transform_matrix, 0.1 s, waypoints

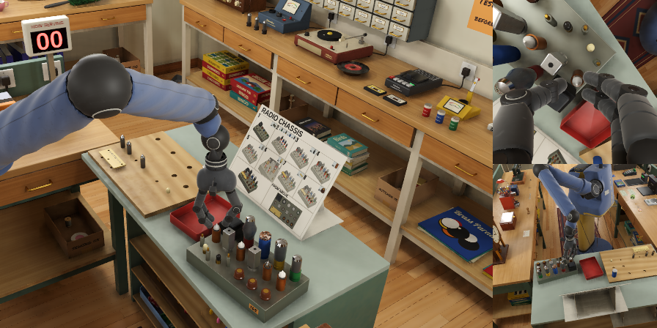R 246 -864 128, -6 -7 -100, 7 99 -7, 24, tips 0 -24 177, 15 22 178, -15 23 178. Base. Camera -1025 -982 1127, 85 3 -53, 8 -99 6
matrix: -0.996 0.071 -0.062 0.246 0.076 0.995 -0.068 -0.864 0.056 -0.072 -0.996 0.128; gripper: 0.024; thumb: 0.000 -0.024 0.177; index: 0.015 0.022 0.178; middle: -0.015 0.023 0.178
base: 0.000 0.000 0.000

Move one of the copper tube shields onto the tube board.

matrix: -0.995 0.083 -0.064 0.246 0.087 0.994 -0.066 -0.863 0.058 -0.071 -0.996 0.101; middle: -0.015 0.022 0.178
